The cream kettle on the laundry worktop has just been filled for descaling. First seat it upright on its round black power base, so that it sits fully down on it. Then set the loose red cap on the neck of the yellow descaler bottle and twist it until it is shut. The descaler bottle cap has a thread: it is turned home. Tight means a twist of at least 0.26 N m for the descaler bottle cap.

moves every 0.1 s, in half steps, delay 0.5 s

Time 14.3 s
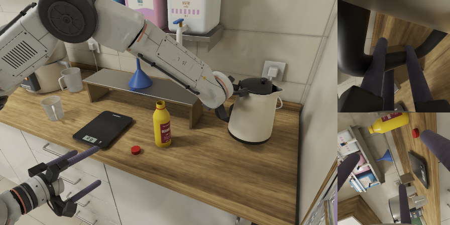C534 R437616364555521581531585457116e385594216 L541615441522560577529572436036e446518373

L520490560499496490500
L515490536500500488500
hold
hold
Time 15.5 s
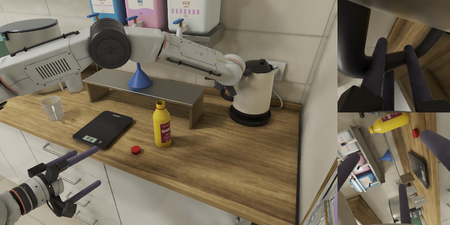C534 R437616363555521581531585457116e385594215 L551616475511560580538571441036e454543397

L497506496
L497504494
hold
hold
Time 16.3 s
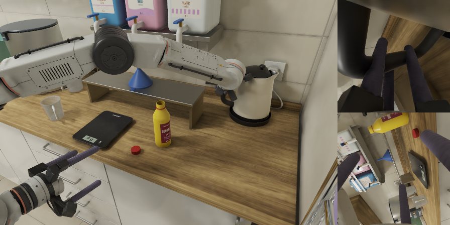C534 R437616364555521581531585457116e385594216 L552622475511562578538570439036e455548398

hold
hold
hold
hold
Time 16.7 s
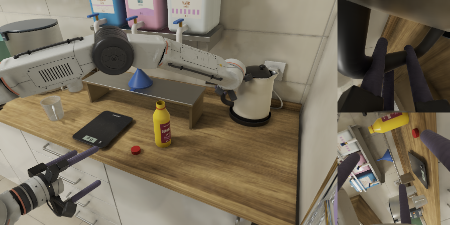C534 R437616364555521581531585457116e385594216 L552622474510563577538569439036e455548398

hold
hold
hold
hold
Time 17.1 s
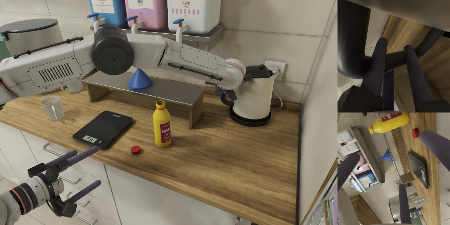C534 R437616364555521581531585457116e385594216 L552622474510563577538569439036e455548398

hold
hold
hold
hold
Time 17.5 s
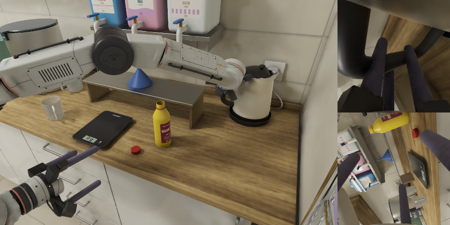C534 R437616364555521581531585457116e385594216 L552622474510563577538569439036e455548398

hold
hold
hold
hold
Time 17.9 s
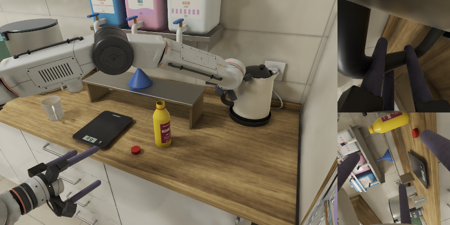C534 R437616364555521581531585457116e385594216 L552622474510563577538569438036e455548398

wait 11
L498494498499500494524
hold
hold
L496498499497500496500
hold
hold
hold
hold
hold
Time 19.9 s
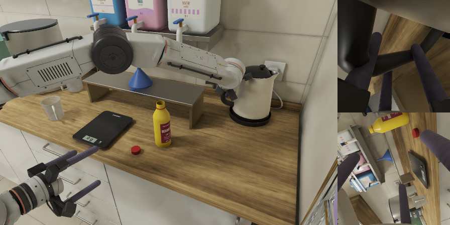C534 R437616363555521581532585457116e385594216 L552621474512563577539568438060e455547398

hold
L494496499
hold
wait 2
L490474473
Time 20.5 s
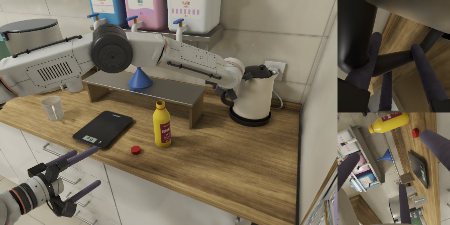C534 R437616364555521581532585457116e385594216 L552622474512563576540567438060e455547399

L485452444500498498500
L469438419493492493500e485424449
L452440411482486488500e476412439
L435450418476480483500
L420464430473474481500
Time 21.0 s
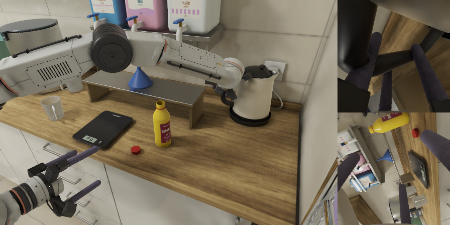C534 R437616364555521581532585457116e385594216 L552622474512563576540567438060e455547399

L409474433469470480500e448414471
L400472426467466480500
L394468417465464480500
L390466414463462483500
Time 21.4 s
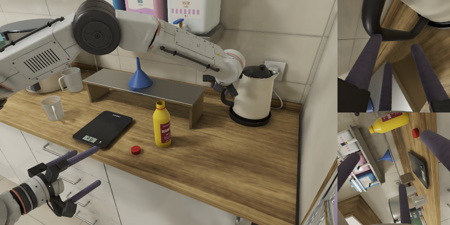C534 R437616363555520581532585457116e385594216 L546611459512567573546561436060e450528388

L390466416464460487500
L390468418464458489500
L390468416464456491500e412444505
L390466416465456493500e408452508
